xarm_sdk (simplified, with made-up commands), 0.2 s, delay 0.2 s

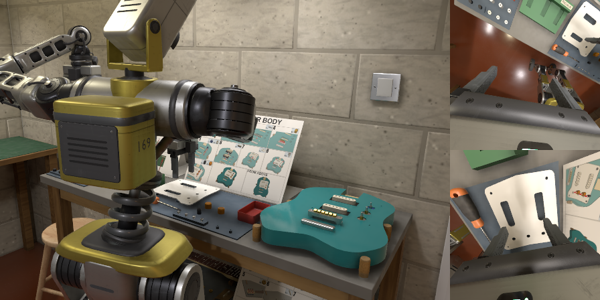R 465 102 79, -1 -1 -100, 97 -24 0, 74. L 305 371 322, 0 0 -100, 0 -100 0, 110. Base. Camera -687 -487 503, 90 34 -26, 36 -93 1
right.set_servo_cartesian([464.9, 102.0, 78.8, -179.7, 0.5, 75.9])
right.set_gripper_position(569)
left.set_servo_cartesian([304.6, 371.2, 321.8, -180.0, 0.0, 0.0])
left.set_gripper_position(850)
base.move(0.0, 0.0, 0.0)

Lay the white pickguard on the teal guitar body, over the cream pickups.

right.set_servo_cartesian([466.2, 103.3, 66.0, -179.9, 0.1, 76.0])
left.set_servo_cartesian([304.7, 370.5, 322.0, -180.0, 0.0, 0.0])
